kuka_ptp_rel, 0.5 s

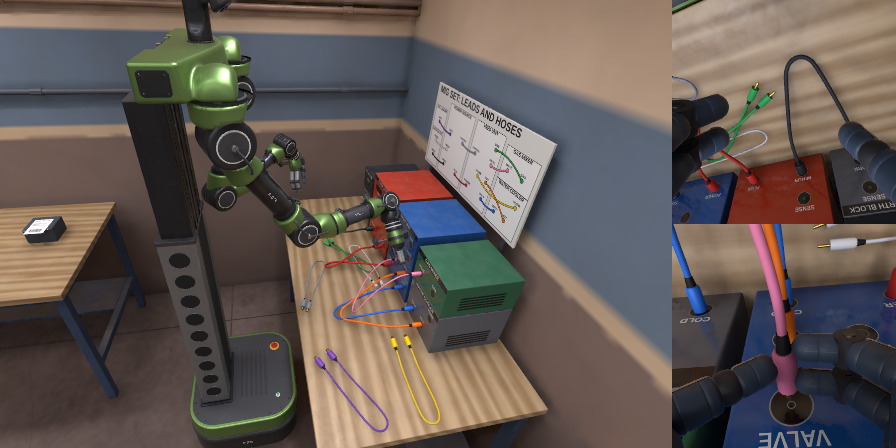R joints -20 26 69 -42 -97 -70, 640 -102 193, 22 0 -98, -1 100 0, 8, tips 0 -12 128, 12 13 130, -12 13 130. L joints 36 -22 138 -10 -76 -148, 331 394 275, 19 -9 -98, 42 91 0, 70, tips 0 44 144, 12 -43 145, -12 -43 145. Torso joints 778. Base. Camera 164 -1067 1061, 19 80 -56, 98 -20 4

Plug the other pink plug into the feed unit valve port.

R: PTP_REL {A1 0.05, A2 0.49, A3 -0.76, A4 0.02, A5 0.23, A6 0.15}
R: GRIP(0.0)
L: GRIP(70.5)
